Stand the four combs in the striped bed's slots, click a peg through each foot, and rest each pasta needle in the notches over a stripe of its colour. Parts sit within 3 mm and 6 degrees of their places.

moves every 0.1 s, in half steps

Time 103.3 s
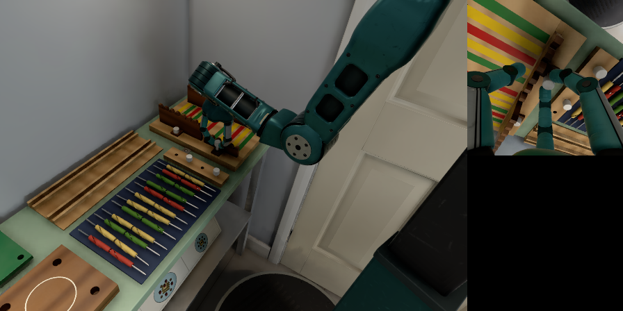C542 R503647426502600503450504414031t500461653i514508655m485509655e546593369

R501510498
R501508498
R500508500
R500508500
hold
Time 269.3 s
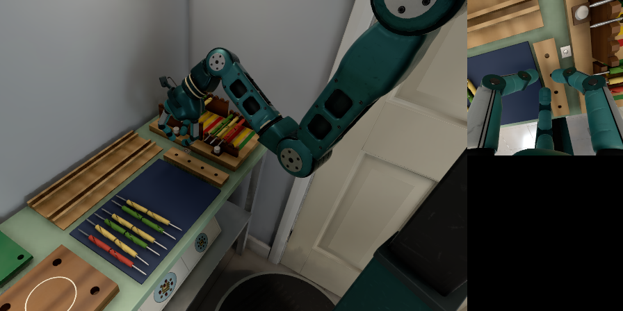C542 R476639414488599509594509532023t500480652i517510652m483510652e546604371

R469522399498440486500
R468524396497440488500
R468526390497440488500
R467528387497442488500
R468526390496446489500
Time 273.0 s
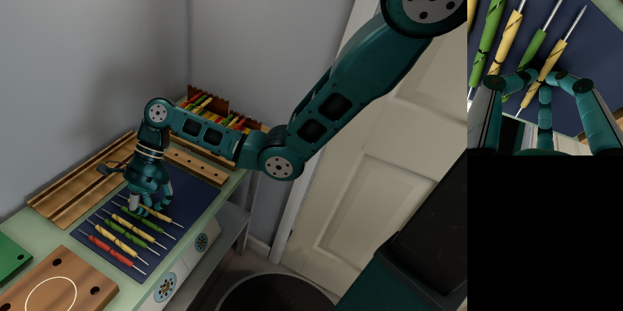C542 R464659372499600500545500589014t500480653i508505653m486508652e535602366

Rt500525487i473484478m527485481
Rt500526485i471483475m524486481
hold
R503500500
R503496500
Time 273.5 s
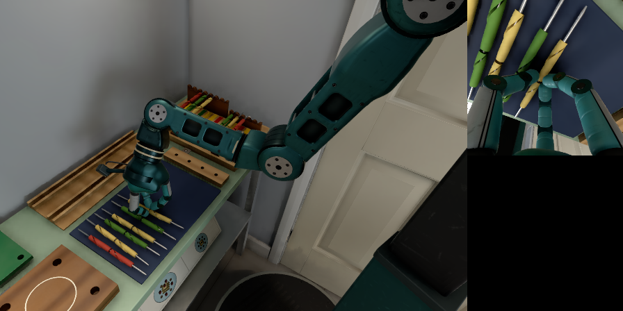C542 R464659371500600500545500589004t500481652i504503651m494504648e535602366

R503488500
R500478500m520489484
R500470500
R500466500
R500476500
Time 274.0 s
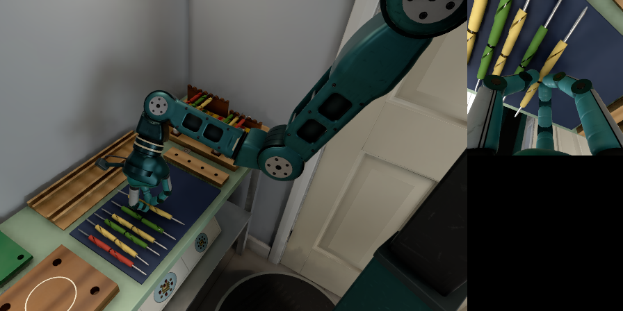C542 R464653371500600500545500589003t500482652i505503651m495503648e535602366

hold
hold
hold
R507476508502510501500
R518452519502520504500
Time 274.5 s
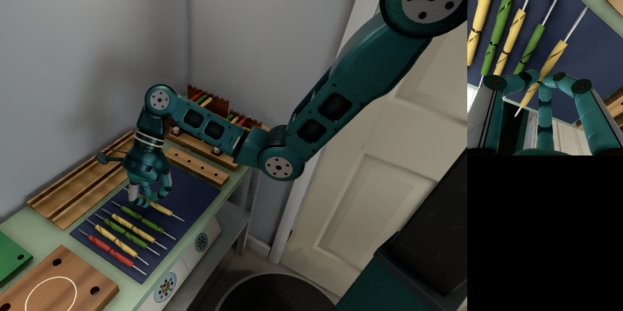C542 R465651372500600500547500588003t500482652i505503651m495503648e535602366

R539442545502532507500
R559454567502544507500
R572470584503554510500
R575488587502558511500
R574498588502558511500
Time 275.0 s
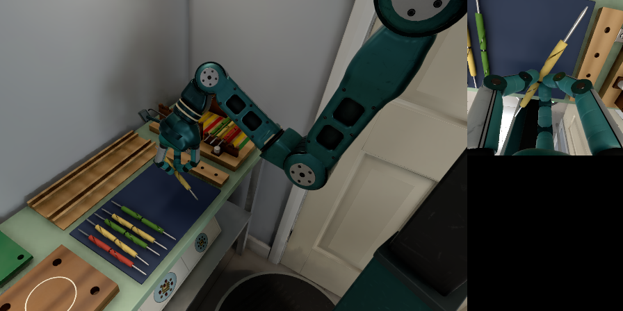C542 R479640389492600503577504563003t500482652i505503651m495503648e549606364

R570502586502560511500
R573502585502560511500
R573502585500560513500
R572502587499558514500
R569502587498558513500t500521489i478487482m515491488
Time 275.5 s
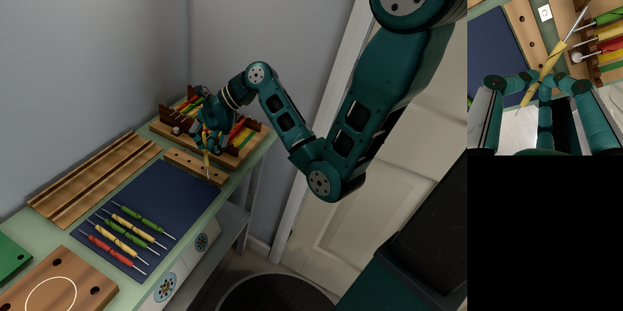C542 R497640411483598508598515516003t500482652i505503651m495503648e560607358

R572502587496558515500t500517492i482490487m511494493
R575502587495558514500t500513494i487493491m506496496
R575504589494558515500t500509496i492496495m501499499
R574508594494556515500t500505498i496498498m497501502
R564520581496546512500m498501501
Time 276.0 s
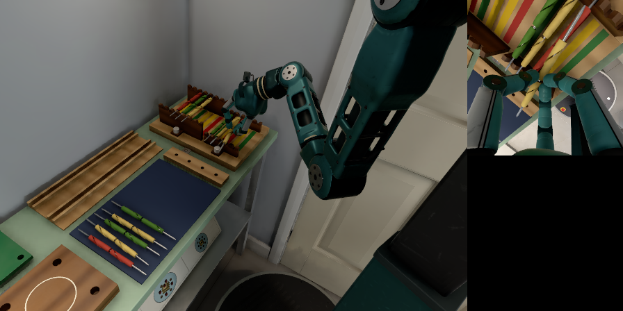C542 R517641435474596513588529462006t500482652i505503651m492505649e561607358

R549532562496534509500t500506498i495497497
R526538535499518504500t500507498i493496496m503498499
R509536512t500508497i492495495m505497498
R500526500501502498500t500509497i490495494m506497497
Rt500510496i489494493m507496496
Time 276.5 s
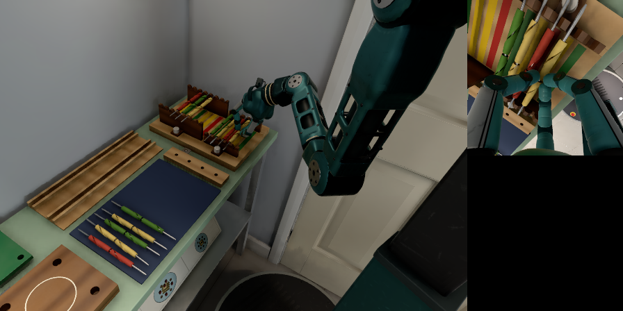C542 R522649442473595515582531452005t500483652i505503651m492505650e561607360

Ri488493492m507496495
Rt500511495i487493491m508495495
Rt500512494i486492490m509495494
R500502503t500513494i485492490m510494494
R502502504i484491489m511494493
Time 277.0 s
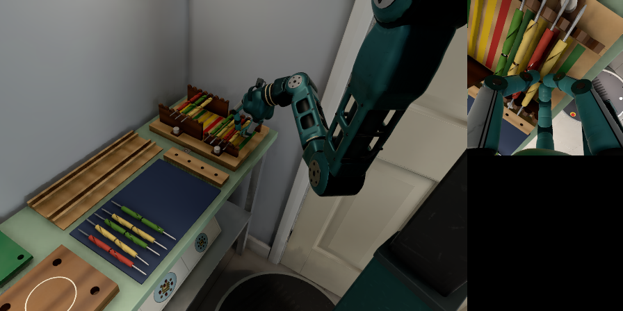C542 R522649442473595515582531452005t500483652i505503651m492505650e561607359

R504502505t500514493m512493492
Rt500515492i483490487m513493491
hold
Rt500516492i482489486m514492490
hold
Rt500512495i488493491m509495494
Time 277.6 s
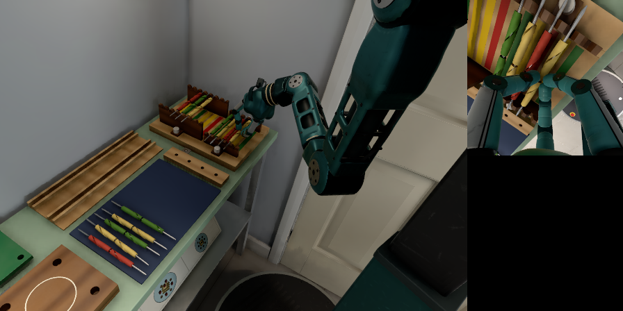C542 R522649442473595515582531452004t500483652i505503651m492504650e561607360

Rt500504499i501501498m499501500
Rt500498501i511506501m492505503
Ri512507501m490506503
Rt500498501i512507502m491505503
Rt500499500i506503501m496502501
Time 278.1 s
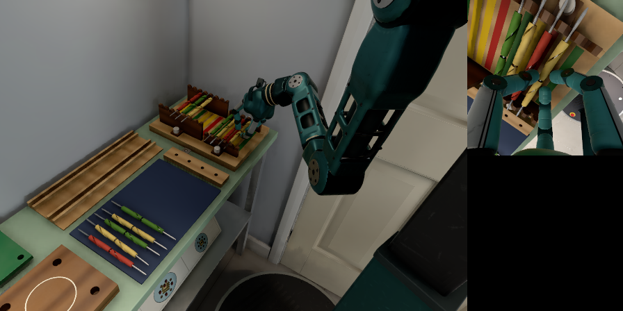C542 R522649442473595515582531452020t500481653i516509652m484509652e561607360

Ri501501500
hold
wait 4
R500496500
R501490498
R503480500
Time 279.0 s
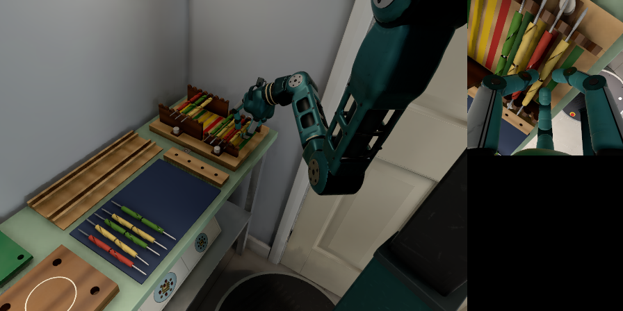C542 R522649442473595515582531452023t500481652i517510652m483510653e561607360

R506470499
R506464499
R506462499
R504474501
hold
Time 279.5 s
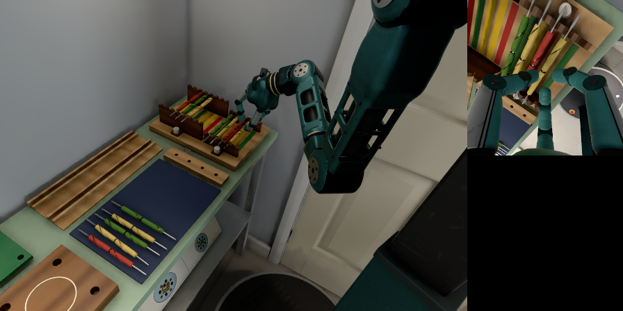C542 R524641442473595515582531452023t500481652i517510652m483510653e561607361

hold
hold
R482498477501490498500
R462496451503480492500
R441500425506466489500
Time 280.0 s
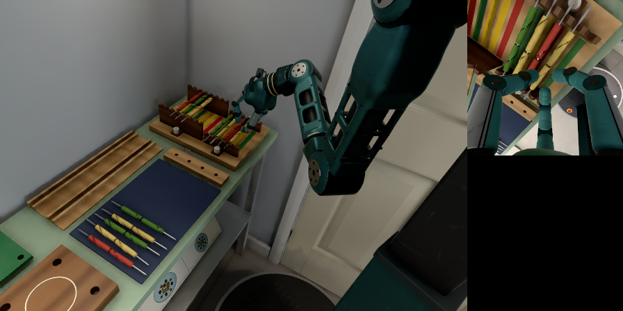C542 R520640438474596514586529458023t500481652i517510652m483510653e561607359

R428504410505456486500
R421510403506446485500
R422512404508442483500
R424512405505440484500
R426510406504440485500
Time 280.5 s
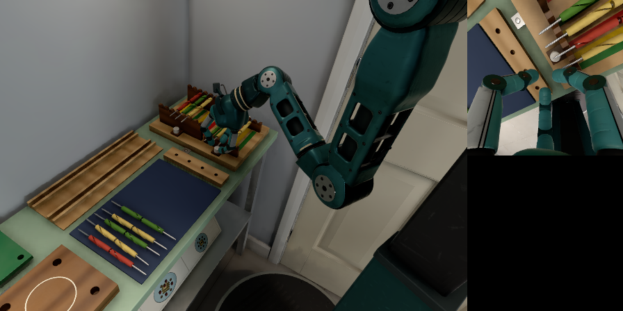C542 R502642414483598511599517502023t500481652i517510652m483510653e563607354

R426510409501440486500
R427512407501440486500
R423512409500440487500
R422514408497440488500
R419514409497440488500
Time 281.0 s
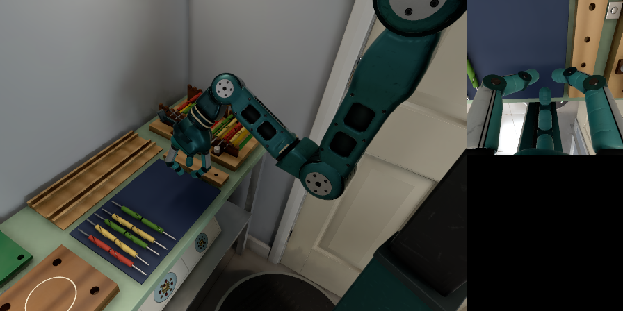C542 R483645390492600506585504552023t500481652i517510652m483510653e555607361

R416512406496440489500
R419512409494444491500
R427514415494452491500
R443518432495464494500
R460518450497476498500
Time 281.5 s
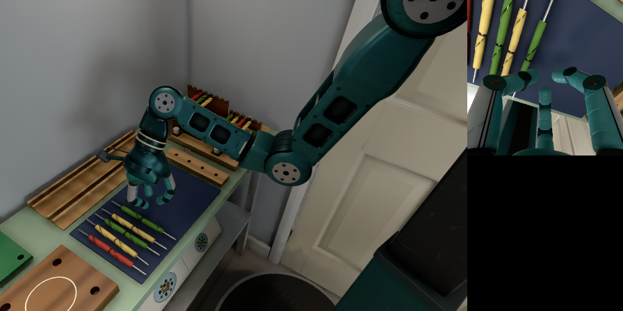C542 R466649369499600502557499582023t500481652i517510652m483510653e537603364

R479512474497488500500
hold
hold
hold
R500500500
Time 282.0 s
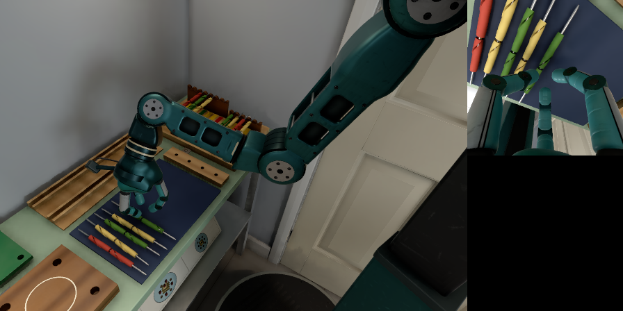C542 R462651365500600500550500587023t500481652i517510652m483510653e534602364

hold
R500510497
R496528495
R496540495
R497542498500498500500
R498532499
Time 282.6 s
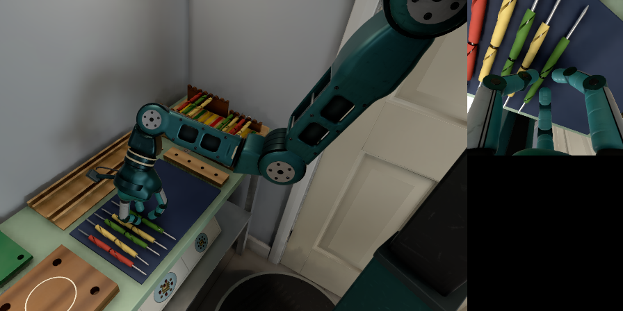C542 R461656364500600500550500587023t500481652i517510652m483510653e534602363

R500516500500500500500
hold
hold
Rt500504500i496498500m504498500
hold
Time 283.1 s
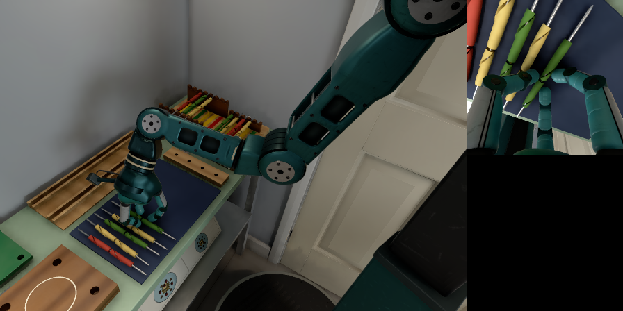C542 R461659364500600500550500587021t500482652i517510652m484509652e534602363

Rt500504500
Rt500499500i496498500m504498500
Ri495497500m501500500
hold
Ri495497500
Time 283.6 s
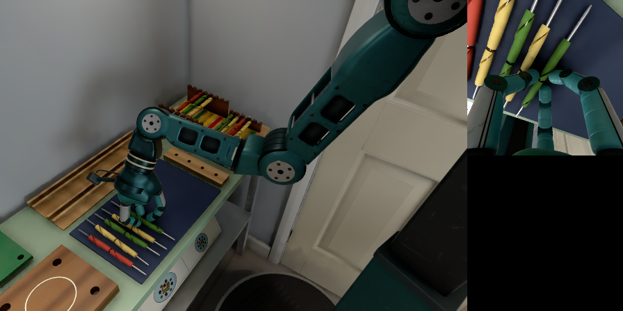C542 R461659364499600500550500587016t500481653i513507653m486508653e534602363

Ri495497500
Ri495497500
Ri497498500
Rt500511495i488493492m512493493
Rt500520490i477487483m523487485
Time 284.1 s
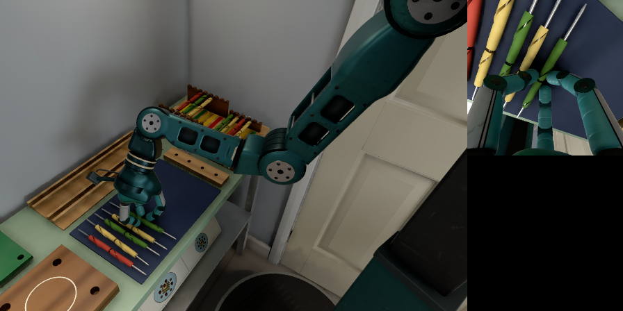C542 R461659364499600500550500587012t500481653i509505653m488507652e534602363

Rt500527485i470483475m529484478
Rt500526485i474484478m522487483
Ri475485478m523487481
hold
R503502500
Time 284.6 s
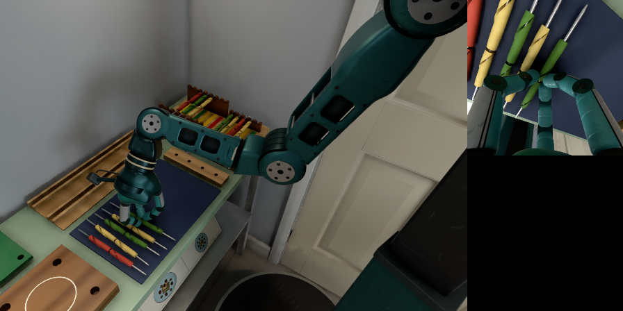C542 R461659364499600500550500587005t500482652i505503650m493504649e534602363

R504500498
R504492498
R501482498
R500472500
R500466500
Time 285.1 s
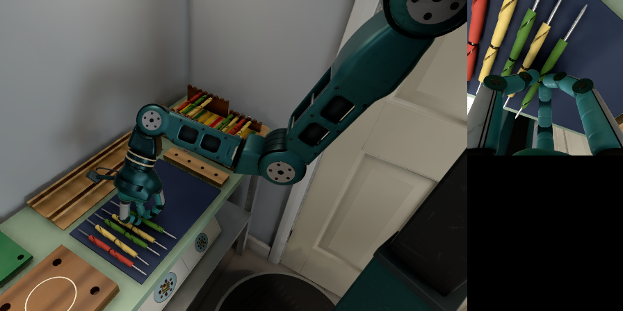C542 R462656364500600500550500587005t500482652i505503650m493504649e534603363

R500470500
hold
R500496500
hold
hold
R502474514500508500500
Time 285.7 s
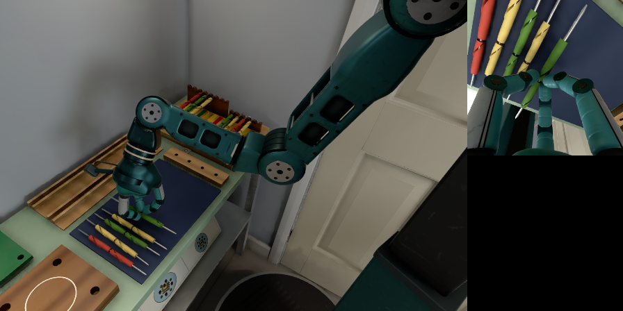C542 R462652364500600500550500587005t500482652i505503650m493504649e534602363

R504448528500516500500
R506426552500528500500
R509422574501540498500
R512434604501550498500
R514456624501554498500
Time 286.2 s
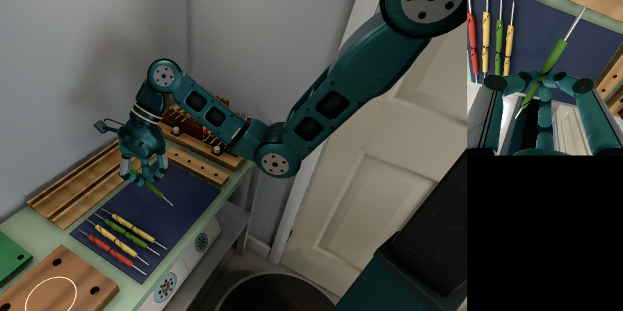C542 R463636379500600500572500570005t500482652i505503650m493504649e533602368

R518478636501558498500
R518492639503560500500
R520498640504562498500
R520498640506562499500
R519498640504564501500
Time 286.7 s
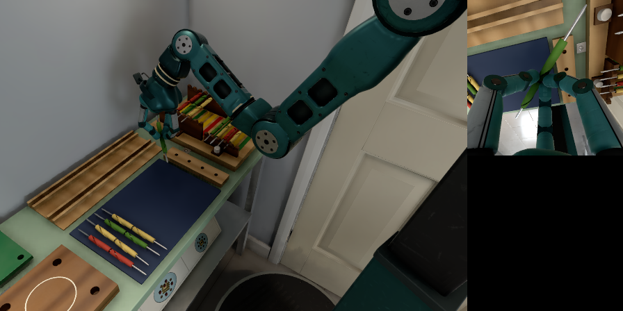C542 R468633414501600501597498524005t500482652i505503650m493504649e532599380

R518500639504562501500
R518500636504560501500
R518502636504558501500
R518504636504556501500
R516506632504552501500
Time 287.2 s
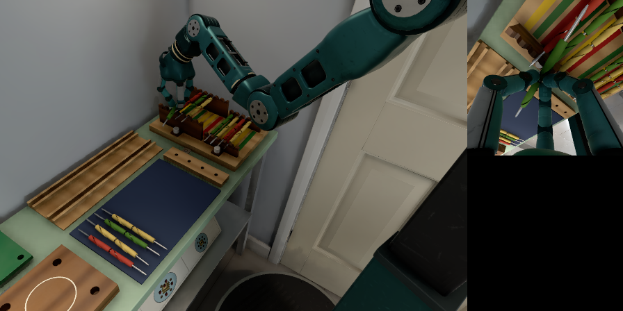C542 R473633449502600502596499471004t500482652i505503650m494504649e530592394

R512518617504542501500
R508530592504532501500
R504540551503518500500
R498538519
R496526499
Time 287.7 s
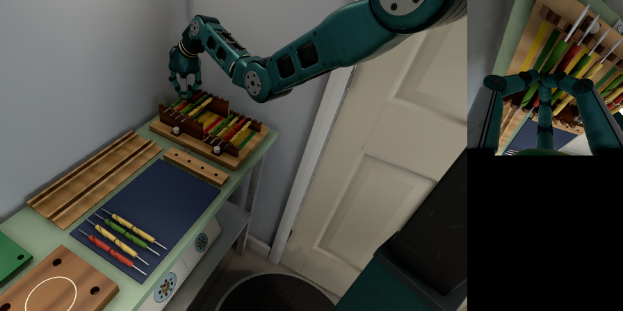C542 R475640469502600502586499449004t500482652i505503650m494504649e527584405

hold
R500504497503500500500t500524487i477487481m520488484
Rt500520490i481489486m516491489
Rt500516493i486492490m511494493
Rt500512495i491495494m506497496
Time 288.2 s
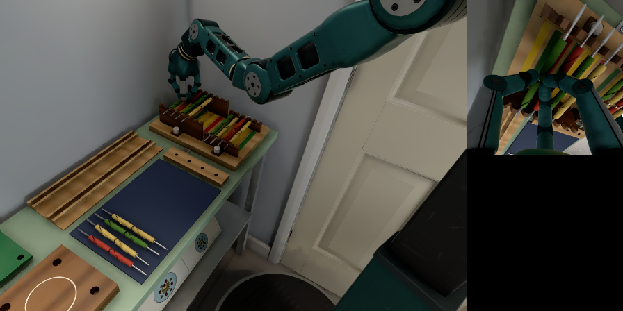C542 R474641469502600504586500449004t500481652i505503650m494504649e527584404

Rt500493500i505503502m492504502
Rt500491499m492505502
Rt500489499i507504503m495503502
Rt500496500i510506504m494503503
Rt500503500i513508505m493504504
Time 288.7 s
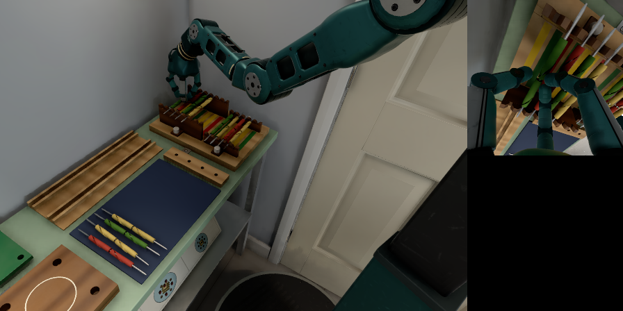C542 R474641469502600504586500449016t500471652i508504651m490505649e527584404

Rt500506501i514508506m491505505
Ri515508505m491505504
Ri513507505m493504503
Ri511506504m496503502
Rt500501500i507504504m499501501
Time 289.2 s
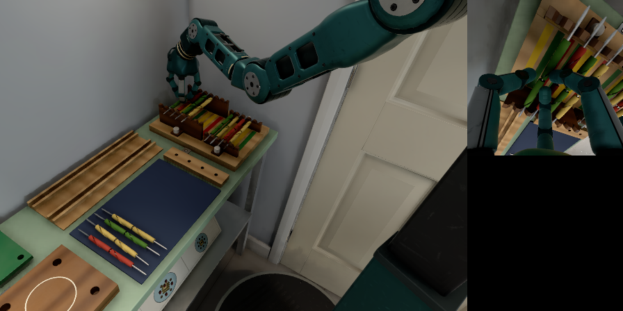C542 R473640469502600504586501449020t500477653i514508653m486508651e527584404

R508508496
hold
hold
R508504496
R507498498
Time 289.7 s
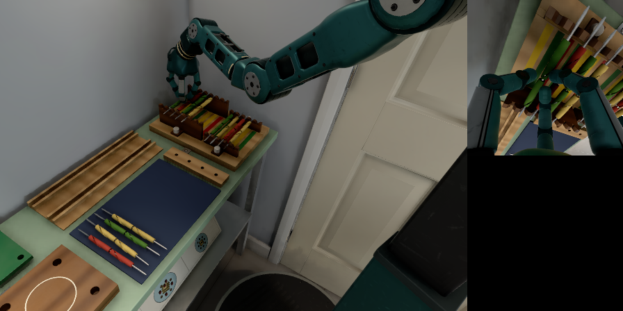C542 R473640469502600505586501449019t500478653i513508654m486508652e527584404

R507486498i496498498m504498498
R507476498i494496496m505497497
R504464498m504498498
R500458500t500499500i497499498m501499501
R496470499i501501501
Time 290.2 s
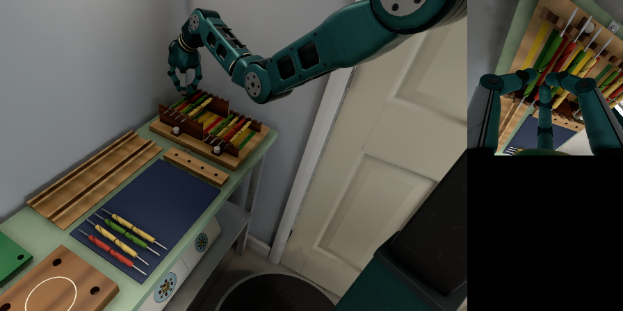C542 R475633469502600504586500449013t500478653i508505651m489506650e527584404

Rm500500502
Ri502501501
hold
R502500501
hold
R503500502
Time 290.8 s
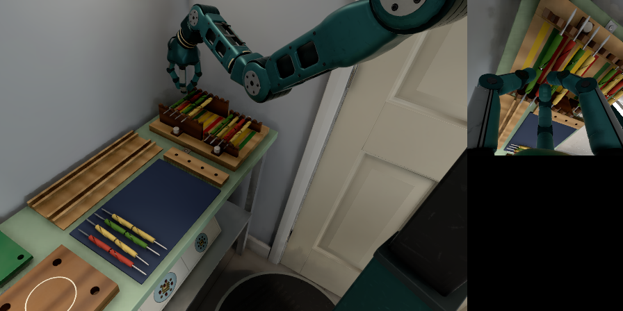C542 R474632469502600504586500449015t500477653i510506652m489506652e526584404

R503500502
hold
hold
hold
R496500475500492500500t500504500i507504500m494503500
R491500446500482500500
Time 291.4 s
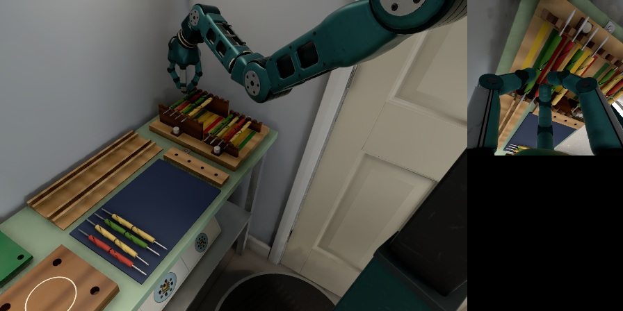C542 R474632468502600504587500450016t500478653i511507652m489507652e527584404

R487506415497470500500
R484514398498462499500
R484520382498454499500
R486520376496450499500
R484520375496446499500
